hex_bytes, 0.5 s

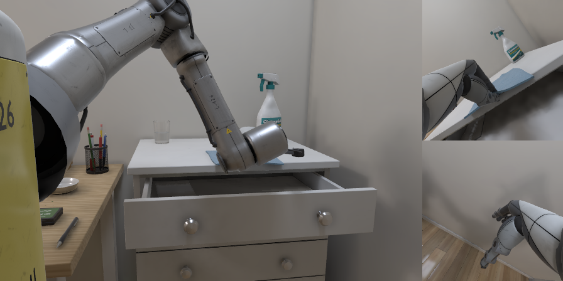R 302 -38 214, 0 100 0, 99 0 15, 104, tips 9 -10 133, 25 112 135, 7 113 135, -11 113 131. L 107 200 851, -7 76 64, 8 65 -76, 0, tips 16 -39 136, 18 -55 136, 7 -47 76, -11 -44 68. Camera 320, 0 17 99, 100 0 0

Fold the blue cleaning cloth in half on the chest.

8008008008008008000008008008008008008008008008008008008007F364575E5377B679DFFF7FF7EF7FF7FF80F7F98007FF7CB8007EF7C1
